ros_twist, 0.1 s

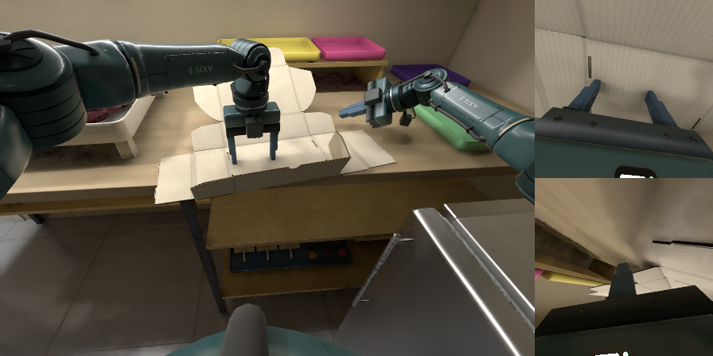R 714 -267 37, 54 66 -53, -80 20 -56, 0. L 558 -5 15, 1 0 -100, 11 -99 0, 80. Base. Head -4 42. Camera 111 -6 345, 74 -5 -67, -7 -100 0

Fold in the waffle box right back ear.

right_twist: {linear: {x: -0.006, y: 0.032, z: -0.014}, angular: {x: 0.00, y: 0.00, z: 0.00}}
right_gripper: {position: 0.000}
left_twist: {linear: {x: 0.000, y: 0.000, z: 0.000}, angular: {x: 0.00, y: 0.00, z: 0.00}}
left_gripper: {position: 0.090}
cmd_vel: {linear: {x: 0.000, y: 0.000}, angular: {z: 0.00}}
head: {pan: 0.00, tilt: 0.00}
